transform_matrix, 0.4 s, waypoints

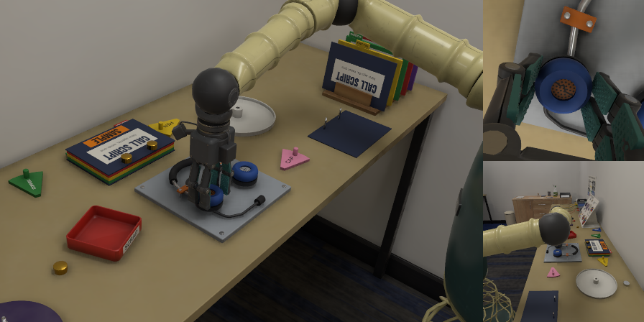R 679 82 52, -1 0 -100, -26 -97 1, 56. Base. Camera 325 985 761, 26 -80 -54, -93 -36 9
matrix: 0.967 -0.255 -0.008 0.679 -0.255 -0.967 -0.004 0.082 -0.007 0.006 -1.000 0.052; gripper: 0.056
base: 0.000 0.000 0.000

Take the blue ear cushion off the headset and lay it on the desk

matrix: 0.967 -0.257 -0.007 0.680 -0.257 -0.967 -0.002 0.088 -0.006 0.004 -1.000 0.087; gripper: 0.046
